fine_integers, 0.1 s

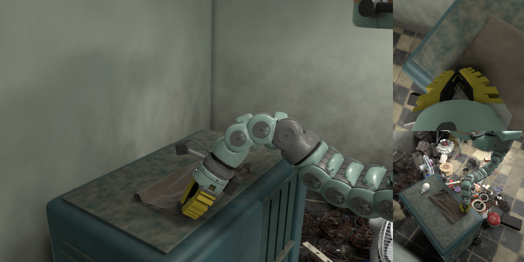R 578 -394 24, 53 -18 -83, -33 -94 0, 0. Camera 867 180 427, -44 -83 -34, -88 47 0
57826,-39440,2422,28765,-4883,8754,14

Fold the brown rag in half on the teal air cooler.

57895,-39418,2618,28736,-4875,8811,0
